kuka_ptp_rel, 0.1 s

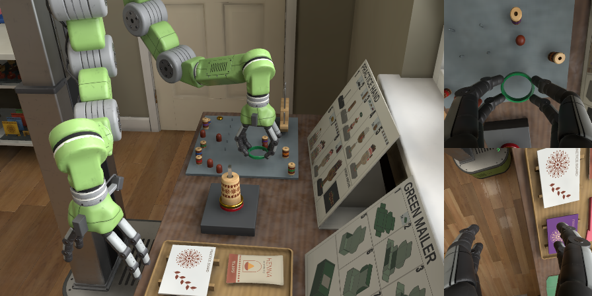R joints 72 -14 56 75 106 164 45, 200 -564 135, 0 1 -100, 98 -20 -1, 126, tips 18 -74 147, 18 74 147, -18 74 147, -18 -74 147. L joints -33 8 23 77 128 138 -28, 454 -45 58, 0 0 -100, 99 -16 0, 45, tips 19 29 146, 18 -31 146, -18 -30 146, -18 29 146. Torso joints 675. Base. Camera 533 -1164 771, -14 84 -53, 99 13 -5

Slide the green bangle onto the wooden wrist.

L: PTP_REL {A1 -2.15, A2 1.12, A3 1.61, A4 -1.30, A5 -2.68, A6 3.27, A7 -0.02}
L: GRIP(30.0)
